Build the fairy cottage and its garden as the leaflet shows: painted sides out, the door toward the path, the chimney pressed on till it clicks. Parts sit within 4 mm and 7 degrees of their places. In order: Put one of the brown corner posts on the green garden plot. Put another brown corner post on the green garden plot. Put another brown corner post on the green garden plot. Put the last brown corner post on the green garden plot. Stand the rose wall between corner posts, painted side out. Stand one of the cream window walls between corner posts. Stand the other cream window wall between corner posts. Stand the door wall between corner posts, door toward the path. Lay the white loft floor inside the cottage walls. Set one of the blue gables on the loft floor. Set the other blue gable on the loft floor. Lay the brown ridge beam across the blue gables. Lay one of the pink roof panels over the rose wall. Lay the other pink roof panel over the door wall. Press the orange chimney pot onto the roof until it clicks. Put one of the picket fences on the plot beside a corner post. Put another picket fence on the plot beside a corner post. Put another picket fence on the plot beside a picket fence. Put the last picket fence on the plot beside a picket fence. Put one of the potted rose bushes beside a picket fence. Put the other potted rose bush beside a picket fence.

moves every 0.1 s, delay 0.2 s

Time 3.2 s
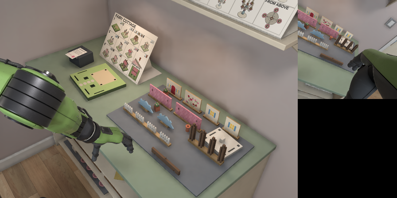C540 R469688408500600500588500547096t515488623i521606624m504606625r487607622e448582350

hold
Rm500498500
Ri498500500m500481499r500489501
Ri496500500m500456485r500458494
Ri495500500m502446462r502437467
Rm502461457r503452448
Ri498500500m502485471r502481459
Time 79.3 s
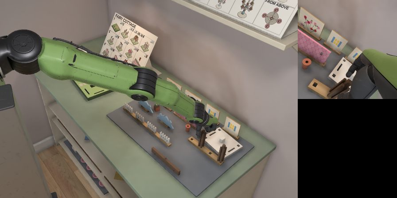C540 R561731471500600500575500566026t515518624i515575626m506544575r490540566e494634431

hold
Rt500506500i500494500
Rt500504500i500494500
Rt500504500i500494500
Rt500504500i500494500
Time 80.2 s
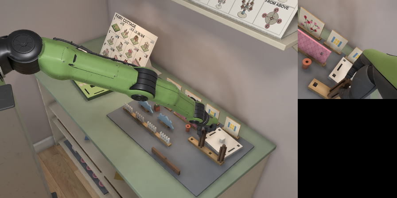C540 R561731471500600500575500566009t515529624i516562626m506544575r490540566e494634431

Rt501512496i502488495m500500497r500500498
Rt502520493i503482492r500500497
Rt502521493i503481492m500500497r500500497
Rm500500497r500500497
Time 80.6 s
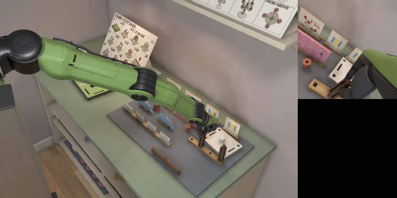C540 R561731471500600500575500566007t515529625i516559626m506544574r490540565e494634431

Rm500500497r500500497
Rm500500497r500500497
Rm500500497r500501497
R500499500
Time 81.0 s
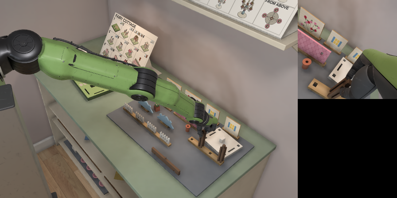C540 R561731471500600500575500566006t515531624i516558625m506544570r490540561e494634431

R500496501m500500497r500501497
R501494501499500501500
R501493501m500500497r500501498
R501491501498500502500
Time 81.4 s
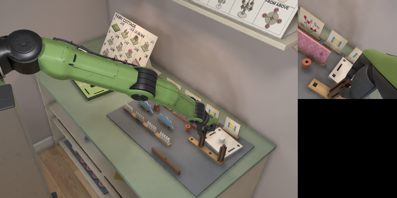C540 R561730472500600500575500566006t515531624i516558625m506545566r490541558e495634431

R501487502498500502500
R502485502498500503500
R503483502498500504500
R503485502498500503500
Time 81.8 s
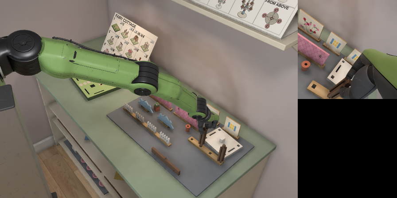C540 R561726472497600498575503566006t515531624i516558625m507545564r490542556e496629433

R503489501498500503500
R502494500
R501497500
hold
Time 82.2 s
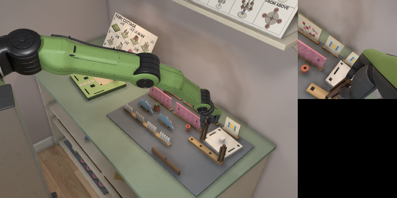C540 R562720473493600495575509566006t515531624i516558625m507545564r490542556e497625436

hold
hold
R501495500501499501500
R503491501501499502500
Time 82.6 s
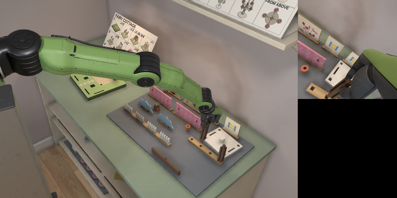C540 R563720473492600495575510566006t515531624i516558625m507545564r490542556e497624436

R505485501501498504500
R506479502500497505500
R506472502500497506500
R506468503501497507500
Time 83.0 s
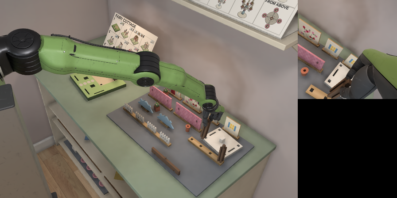C540 R564715473488599496573512567006t515531624i516558625m507545564r490542556e497624436

R505466506502496506500
R505467511503496503500
R507478521505497497500
R509491530507498492500
